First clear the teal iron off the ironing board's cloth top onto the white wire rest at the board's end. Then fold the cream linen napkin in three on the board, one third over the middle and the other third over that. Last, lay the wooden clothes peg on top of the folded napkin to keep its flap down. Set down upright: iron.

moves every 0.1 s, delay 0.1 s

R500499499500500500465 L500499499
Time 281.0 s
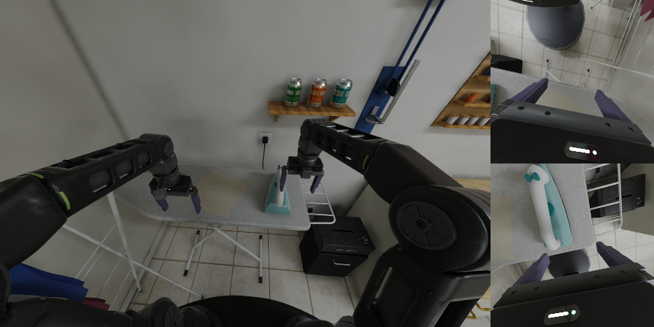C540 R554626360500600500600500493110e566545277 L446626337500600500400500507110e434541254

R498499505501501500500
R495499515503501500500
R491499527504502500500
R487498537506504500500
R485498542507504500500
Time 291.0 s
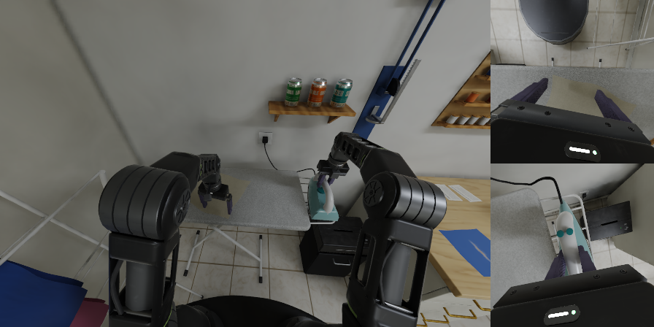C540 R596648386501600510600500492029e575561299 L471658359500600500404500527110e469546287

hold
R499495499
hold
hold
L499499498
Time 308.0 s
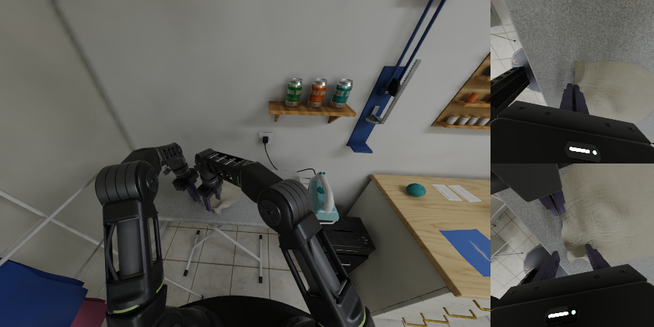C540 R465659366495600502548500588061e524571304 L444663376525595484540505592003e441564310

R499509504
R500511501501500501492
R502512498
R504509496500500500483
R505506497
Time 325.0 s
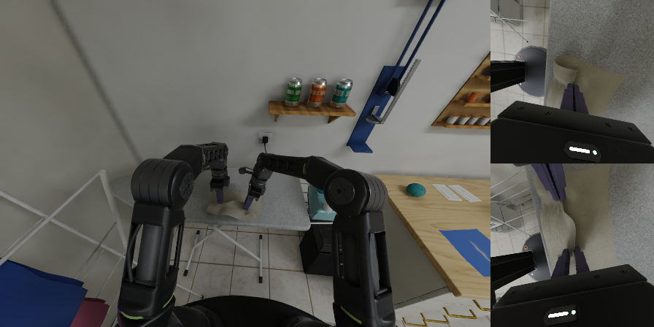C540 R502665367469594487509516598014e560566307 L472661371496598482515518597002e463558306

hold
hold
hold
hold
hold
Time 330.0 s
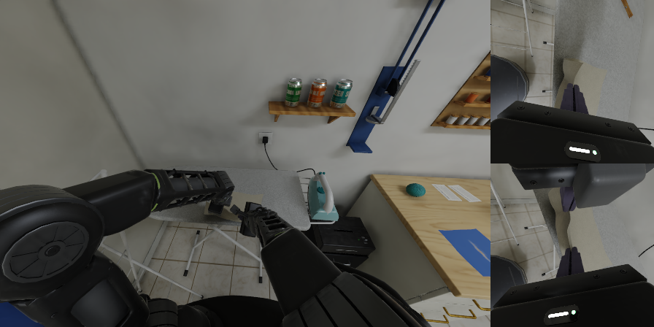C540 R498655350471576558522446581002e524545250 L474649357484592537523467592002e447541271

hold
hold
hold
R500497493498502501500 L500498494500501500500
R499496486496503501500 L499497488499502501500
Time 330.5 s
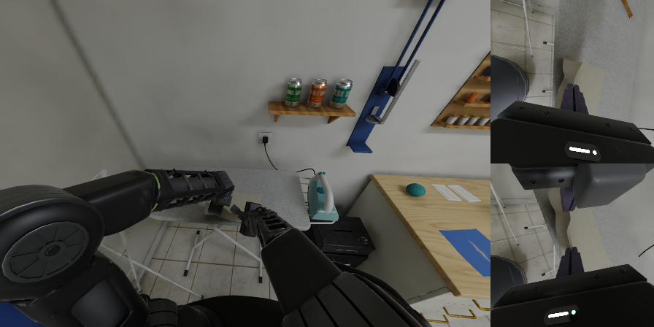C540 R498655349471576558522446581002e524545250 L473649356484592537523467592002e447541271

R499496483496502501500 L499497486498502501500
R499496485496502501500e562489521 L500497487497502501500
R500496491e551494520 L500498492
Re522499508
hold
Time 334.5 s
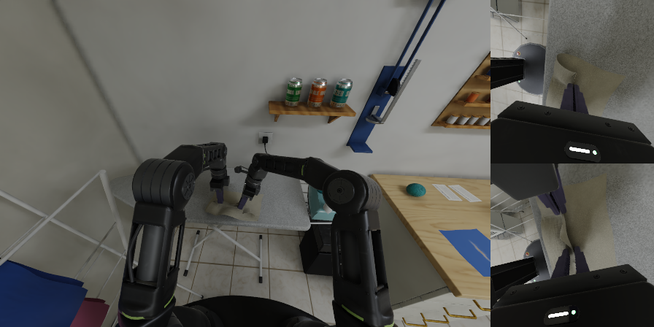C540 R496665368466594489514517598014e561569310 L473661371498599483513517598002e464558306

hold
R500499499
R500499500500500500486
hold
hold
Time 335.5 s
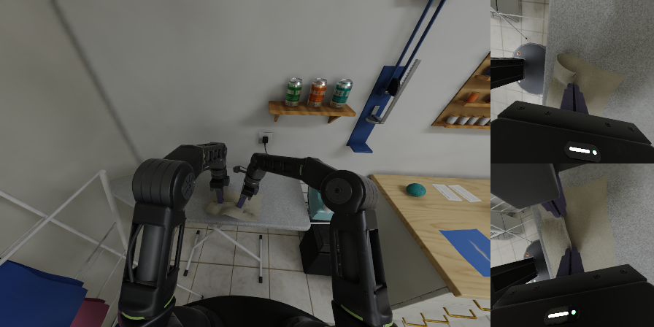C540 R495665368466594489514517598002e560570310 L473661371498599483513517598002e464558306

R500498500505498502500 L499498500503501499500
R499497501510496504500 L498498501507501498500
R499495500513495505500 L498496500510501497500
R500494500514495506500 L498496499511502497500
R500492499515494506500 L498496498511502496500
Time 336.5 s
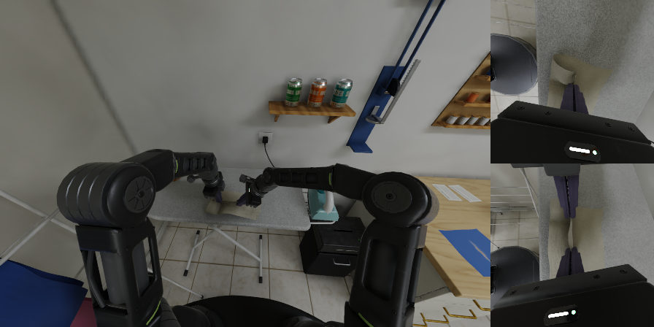C540 R494660368449584520497476597002e574561299 L472657371508599515518484597002e452547291

R502488491509496507500 L501494493505505498500
R505486485503496508500 L504493489500508501500
R509484478497497508500 L508493485495511503500
R512484473494497508500 L512493482492513504500
R512487475493497508500 L513494484491512505500
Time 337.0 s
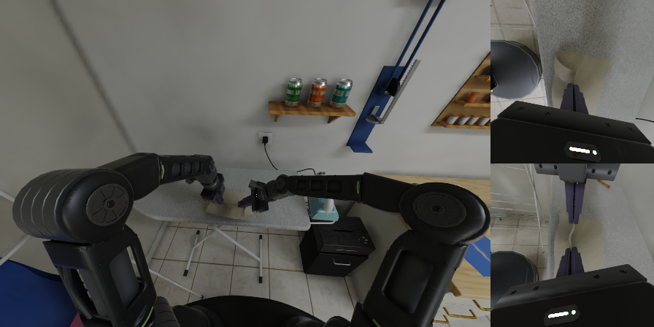C540 R497653361438575523495467594002e587560291 L475654366511598515532482593002e447544284

R511490482492497507500e518506492 L511496488491509506500
R509494492489495506500e510511505 L507500494492501509500
R508498500486492504500 L503502499493493511500e531506514
R507501507485491503500 L502504503494489513500
R507503512486492503500 L502505504494489513500
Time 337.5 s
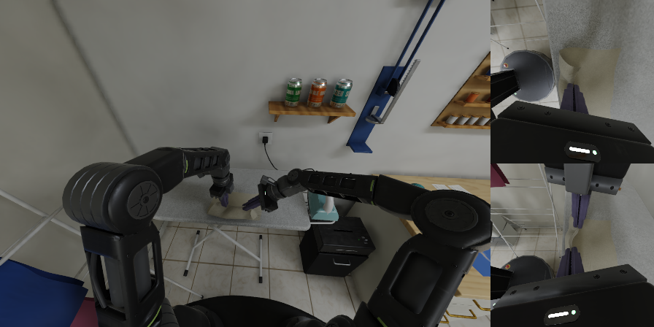C540 R501650356430571503489485598002e594564290 L480653362499600500536500593002e456546289

R506505516488493502500 L500507506495490512500
R505505517490495501500 L499507506496492509500
R503503510494497501500 L498505503498496506500
L497502500499498503500
hold
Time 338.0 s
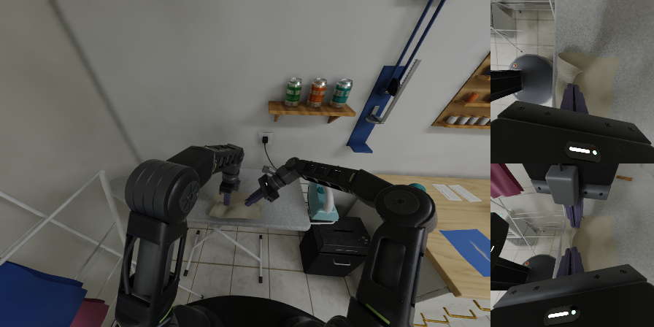C540 R503653363428568485480501598002e591577303 L481655364485598492523511597002e469552296

R501498499499500500500
L498501499
hold
hold
hold
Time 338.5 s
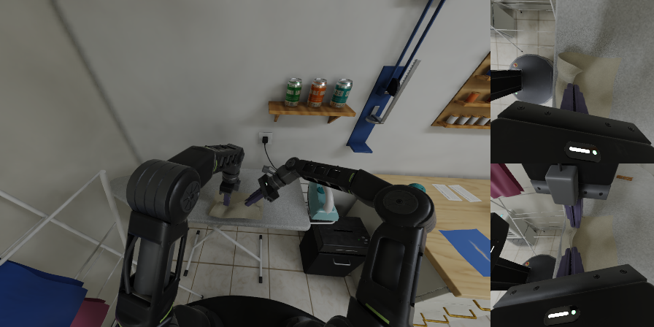C540 R503653363428568485481501598002e591577304 L481655365485598492522512597002e469552297

hold
hold
hold
hold
hold
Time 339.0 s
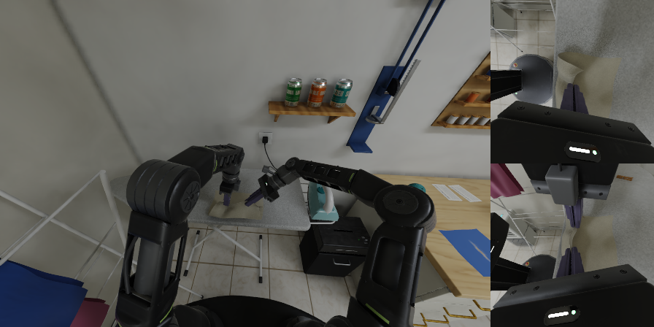C540 R503653363428568485481501598002e591577304 L481655365485598492522512597002e469552297

hold
hold
hold
hold
R501502503495501498500 L497505499498495499500
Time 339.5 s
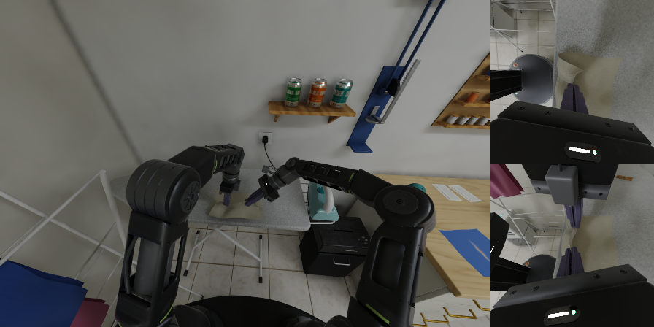C540 R503653363428568485481501598002e591577304 L481655365485598492522512597002e469552297

R500505507491502496500 L496509498497490498500
R499507510488502494500 L496512499496487497500
R499508510487503493500 L496513499495486496500
R499507508487504493500 L496511499494485495500
R498506505487504493500 L497508499494485496500
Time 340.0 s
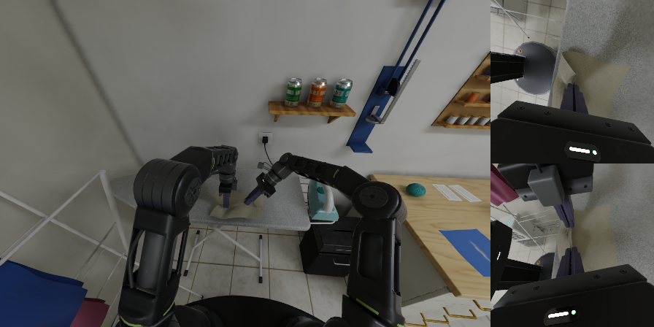C540 R502657367434571475486521597002e584582311 L480660365494598483503517599002e468555301

R498506503491506493500 L497505500496490498500
R497507503496508493500 L496502502499495500500
R496506502501510492500 L496500503501499503500
R496505502505512492500 L496499506502503505500
R496505501506513492500 L496498508503506506500
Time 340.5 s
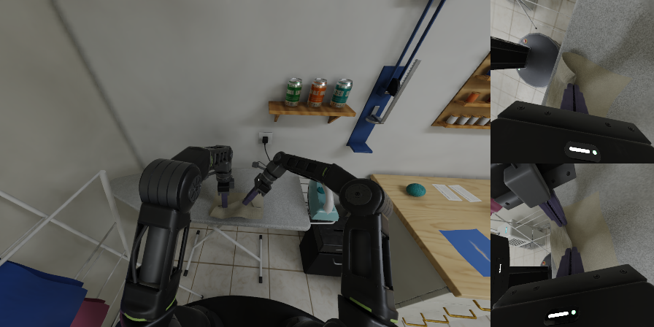C540 R501661369440577478503530595002e577582314 L478662366496598480492520598002e467558305

R496505501507513492500 L496498509504506506500
R495503500506512493500 L496497510504505506500
R496502499505509495500 L497496508503504505500
R498501499503505497500 L499497504
hold
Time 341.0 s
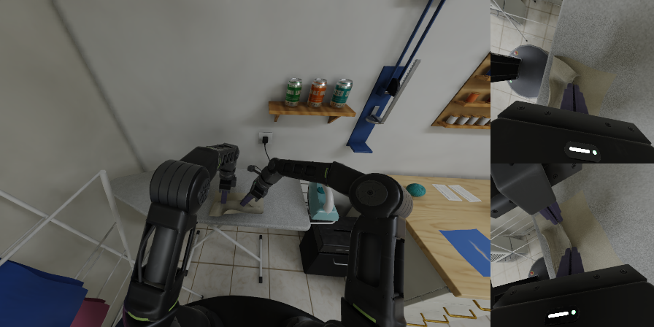C540 R499663370448585498526518595002e576570307 L476661371485598486499514599002e471559305

hold
hold
hold
hold
R499499498
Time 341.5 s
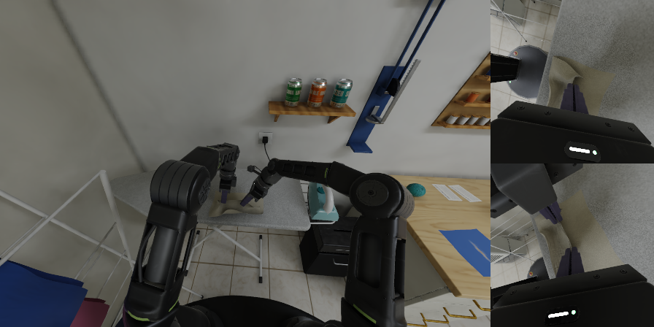C540 R499663370448585499527518595002e575569306 L476661372485598486499514599002e471559305

hold
R499499499
hold
hold
R499501497498497498500 L499500497499500498500
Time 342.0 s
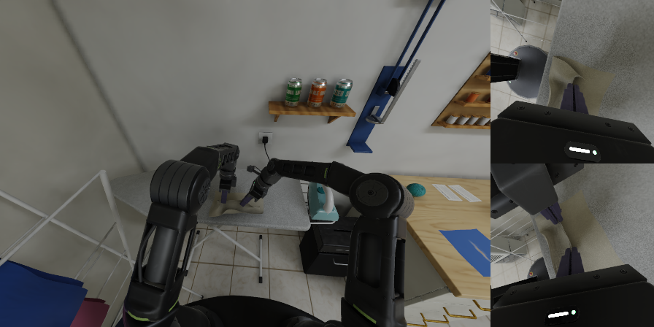C540 R498663370448585499527518595002e575569306 L476661372485598486499514599002e471559305

R498502495495493496500 L498501495498500496500
R497503494492490494500 L497502493497500494500
R497503494491489493500 L498502492497499493500
R498502494492490494500 L498502492497499494500
R498502495494492495500 L499501493498500495500
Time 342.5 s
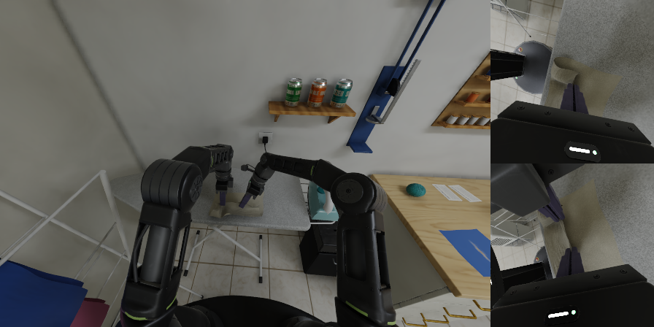C540 R497665368457588481514528595002e569574312 L475662369494598482500518598002e467559306

R499501496497495497500 L499500496499500497500
L499499498
hold
R501500499
hold
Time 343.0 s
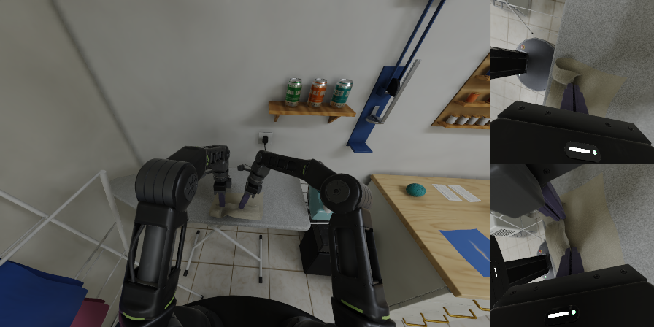C540 R497665367461589475509531595002e564578315 L475662368497598480501520598002e465558306

hold
R500500499500500499520 L500499499500500500520
hold
hold
hold
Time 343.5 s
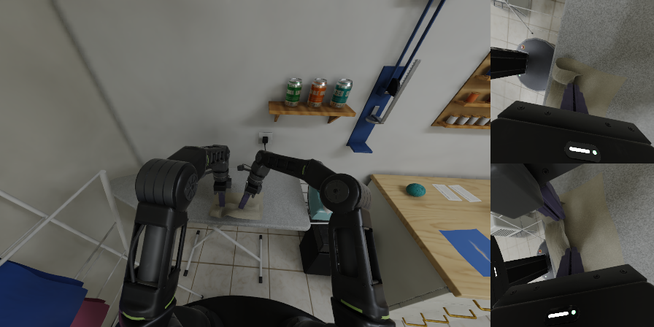C540 R497665367462589475509531595002e564578315 L475662368497598480501520598003e465558306

hold
R500499499
hold
hold
R500498500 L500498500
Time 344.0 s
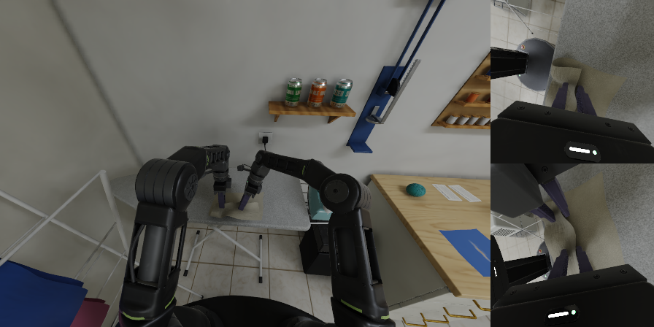C540 R497665367462589475509531595022e564578315 L475662368497598480501520598022e465558306

R501493502502500498500 L499494502502500499500
R502488505504501495504 L498488505504500497504
R504482509507502493500 L497483509505500496500
R505479512509503491513 L497480513506500496513
R506479512510503490500 L496479513507500495500e492494492
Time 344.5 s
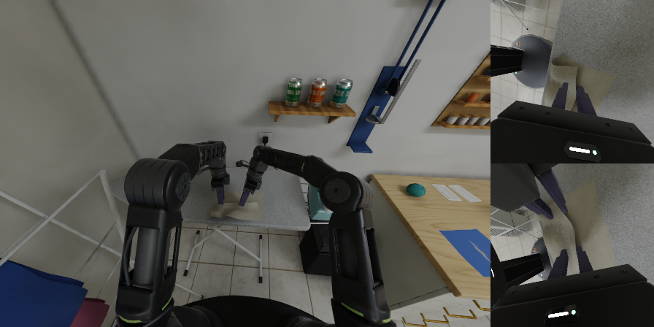C540 R498660370469593482514523596027e562574313 L474657371502599486501514599022e462556304

R507481510509502490500 L495480511507499495500
R505488505506501493500 L497487506504499497500
L499495501502500499500
R501500500
L501500499
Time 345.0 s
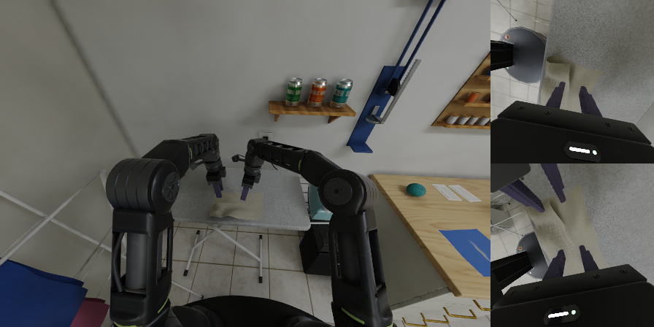C540 R501653374480598494518510598035e558567308 L473650375507600494501506600035e459553300

hold
hold
R492500491502499501495 L495502488501501498495
R483502483504497503500 L489505477502503496500
R474503475506495505500 L484507467503504495500
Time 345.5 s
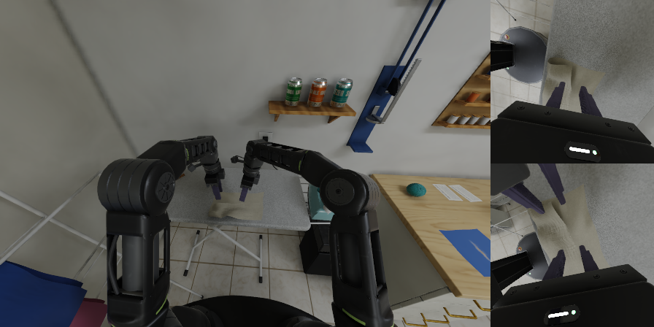C540 R498654372479598495517509598035e558566307 L471651372509599495503505600035e457552298

R471505472507494506500 L483509463504504495500
R476512475506495505500 L488514473503503496500
R484518482504497504500 L494518488
R493521491 L498519500
R499520496 L500517506
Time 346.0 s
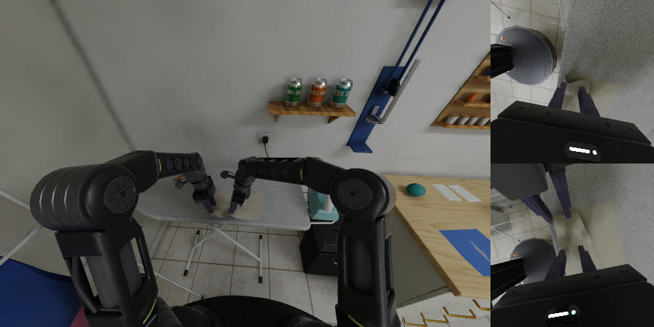C540 R486660361471596502508500600030e560561303 L465659360516599499508500600030e447547289

R500515497 L500514509
R500510497 L500513510
R500504498 L500511509
R501499499 L500508506
R501488501 L500503503
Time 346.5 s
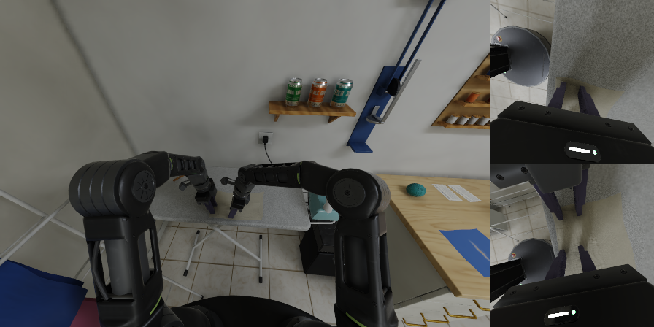C540 R486667359471596502509500600030e559563304 L465667365515599498508500600030e449550296

R502479503500499499520 L501498500
R508481507500499497500 L500487500
R516488511500500494500 L499478503500500500530
R525488519499500490500 L500478508500497503500e508497497
R531487525499500487540 L501482514500494506540
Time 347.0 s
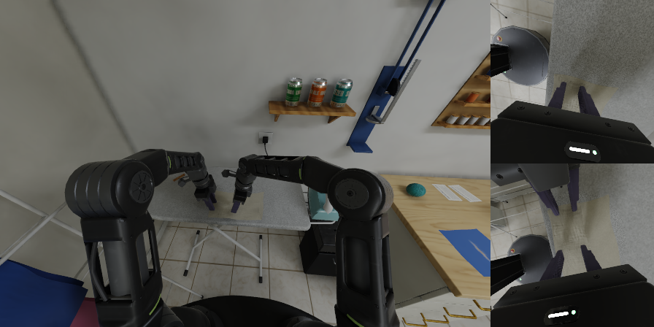C540 R491659364477597502508500600046e559561303 L464661367515599499507500600030e449550296

R533491531499499488540 L503485523500490508540
R530497534500498491540 L502488531500487508540
R527501535500498492533 L502493536500485507540
R525502534500498493500 L502498537500484505540
R518502526500498495500 L502501530500487503540
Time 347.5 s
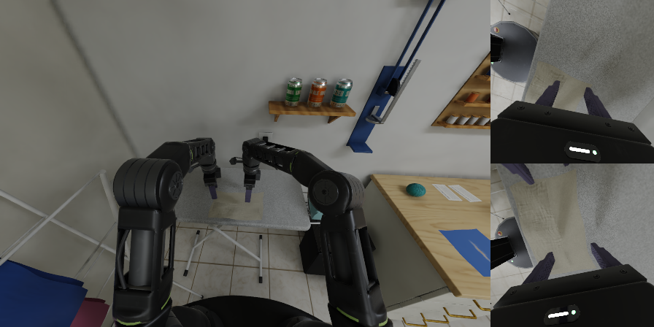C540 R507656382496600500505500600090e553569310 L465655383502600500484501599063e459555302

R512501517500502496500 L502501520500488501533
R506500507501520498500 L501500509501474501500
R502499501501539499500 L500499502501457500500e514505502
R500498499501547500500 L501498499501449500500
R500499499500548500500 L501499499500448500500
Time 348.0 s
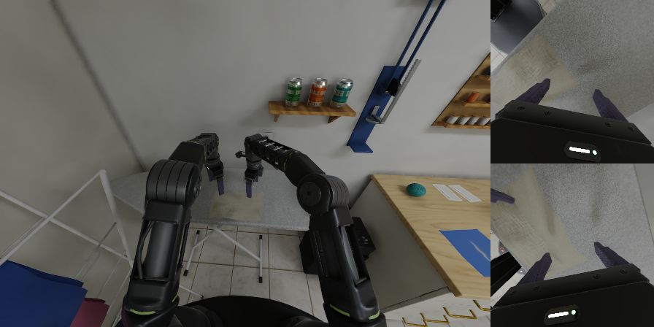C540 R511657389500600500542500591100e549575314 L466656391500600500436500577100e466562309

R500500499500549500500 L500500499500448500500
R500500499500549500500 L500500499500452500500
R500499499500548500500 L500499499500470500500
R500499499501545500500
R500499499501528500500 L500499499500499500500
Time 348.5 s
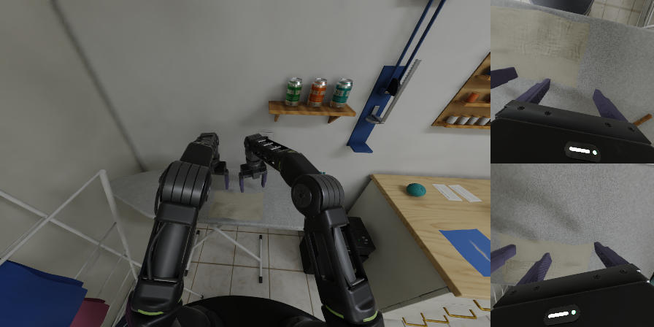C540 R511657389501600500598500522100e545574312 L466656391500600500401500511100e472563309

L500499498
R500499499500501500500
hold
R500501498
R501509498
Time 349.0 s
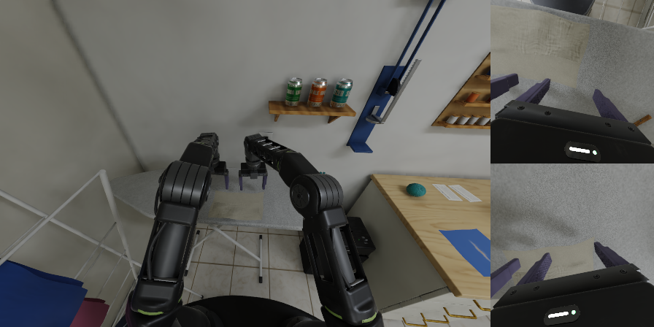C540 R511657389501600500600499505100e543574312 L466656390500600500401500511100e472563309

R501517499
R501522499
R500521499
R500516499
R500510499500500500489
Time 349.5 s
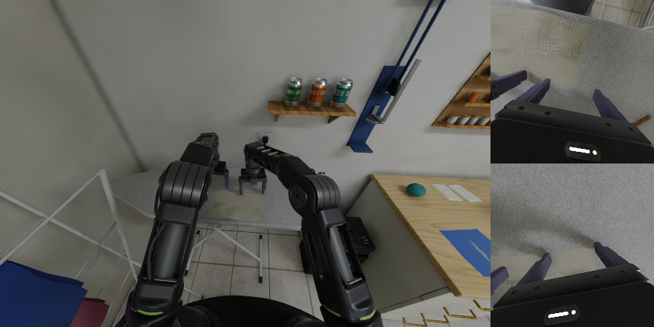C540 R511667389501600500600499506100e543576313 L466656390500600500401500511100e472563309

R499504499
R496503499500500500479
R494503499
R495503498500500500490
R495503498500500500490
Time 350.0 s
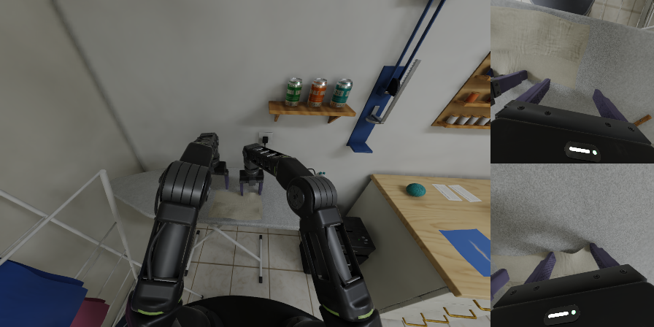C540 R509668389500600500600500506079e543577314 L466656391500600500401500511100e472563310

R494503498500500500490
R492503498500500500490
R492503498500500500490
R494503498500500500490
R497501498500500500490
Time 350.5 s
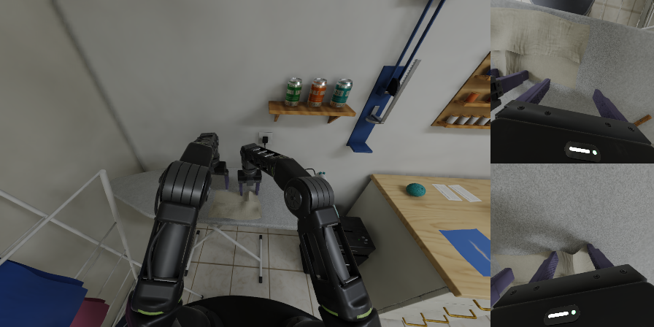C540 R507668389500600500600500506065e541578314 L466656391500600500401500511100e472563310

R499496498
R501487498
R504475498
R509469498
R523477498
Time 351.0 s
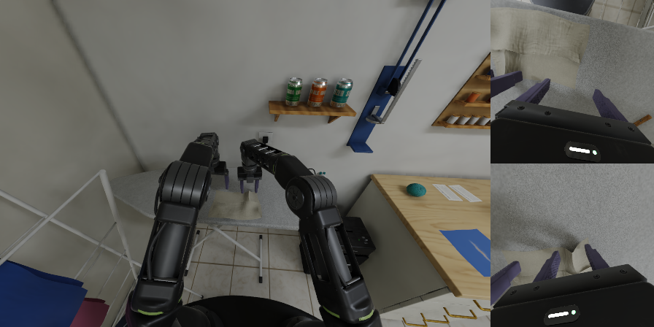C540 R508661389500600500600500506058e541576313 L466656390500600500401500511100e472563309

R534490498500497500500
R525497498500480500500
R509498499500461500500 L502500499
R501499499500453499500 L510502499
R500500499500451499500 L520506498
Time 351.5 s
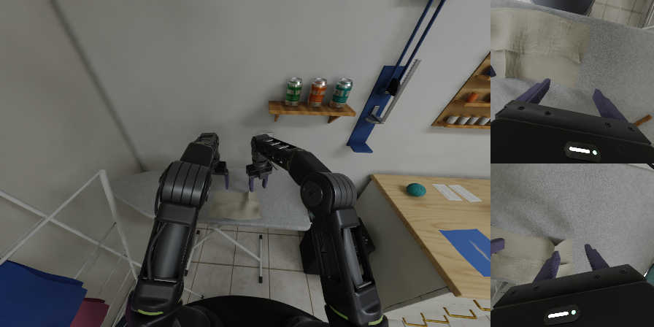C540 R518656388500600500590500544058e549571311 L466656390500600500401500511100e472563309

R500500499500451500500 L527511498e516507501
R500499499500451500500 L529516498
R501499498500452500500 L519520498
R500499498500455500500 L507522498
R500499499500472500500 L500517499
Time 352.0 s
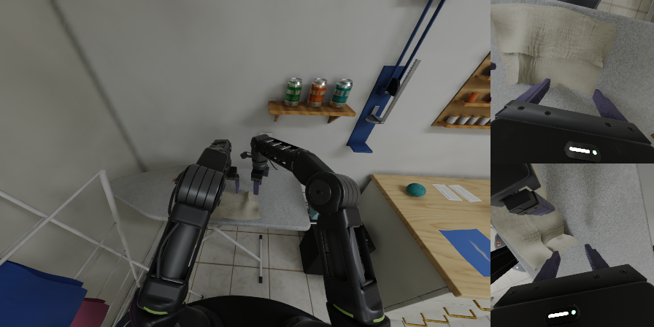C540 R518657388500600500520500598058e553573312 L478665390500600499401500511100e478567310

L500511499501500500490
R500499499500499500500 L502505499
L504503498500500500490
L505503498500500500490
L506503498500500500490
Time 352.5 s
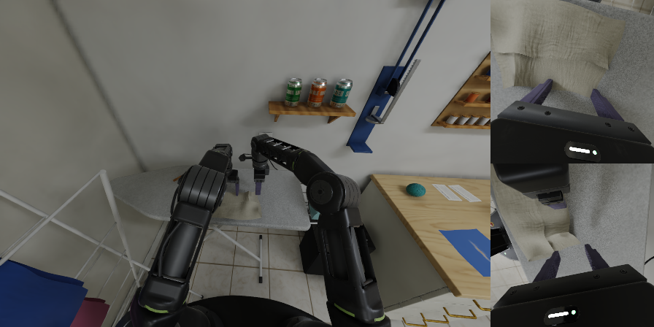C540 R518657388500600500503500600058e554574313 L479668390500600500401500511087e479568311

L507503498500500500490
L507503498500500500490
L507503498500500500490
L506503498500500500490
L504503498
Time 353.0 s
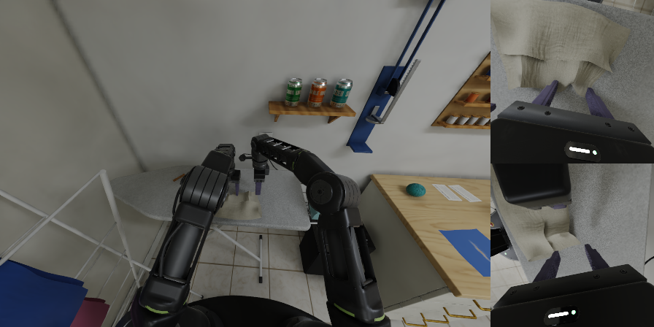C540 R518657389500600500503500600058e554574313 L483668390500600500401500511062e480569311

L502502498500500500497
L502496498
L500488498
L496476499
L493470499500503500500
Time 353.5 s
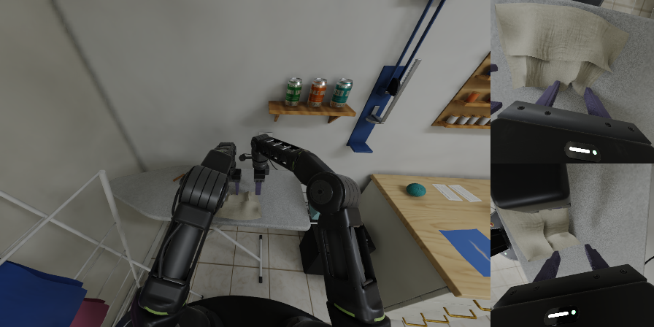C540 R518657388500600500503500600058e554574313 L483665389500600500401500512058e480568310

L495479499500520500500
L498492500500539500503e492498502
L499499499500547500500
L500500499500549500500
L500499499500549501500
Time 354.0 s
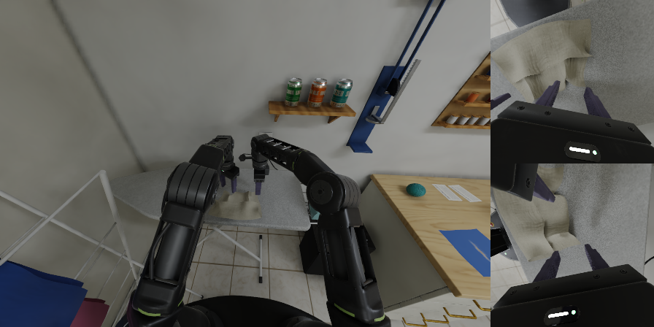C540 R518657388500600500503500600058e554574313 L481658390500600500423500564058e476564309

L500499499500549500500
L500499499500549500500
L500499499500545500500e492501503
L500499499500528500500
L500500499500510500500
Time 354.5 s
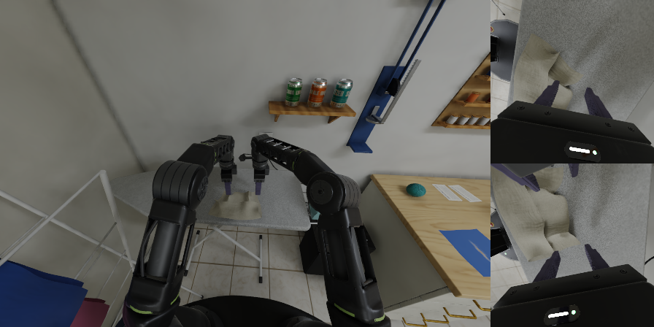C540 R518657388500600500503500600058e554574313 L481658390500600500500500600061e469563310

hold
hold
R489501498499498501480
R479503497498497503500
R476506496498497503500 L500499499
